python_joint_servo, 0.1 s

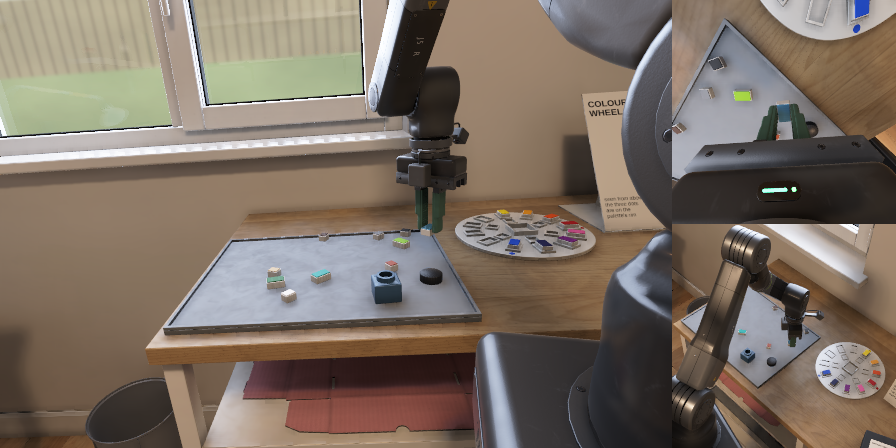R joints -28 51 87 0 42 57, 537 184 73, 0 0 -100, -48 -88 0, 18. Torso joints 473. Base. Camera -145 159 312, 91 27 -32, 26 -96 -7
arm.servo_j([-0.496, 0.897, 1.520, -0.002, 0.724, 0.993])
arm.gripper.move(0.018)
torso.move(0.473)
base.move(0.000, 0.000, 0.000)

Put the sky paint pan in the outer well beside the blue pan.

arm.servo_j([-0.376, 0.930, 1.448, -0.002, 0.766, 1.013])
arm.gripper.move(0.013)
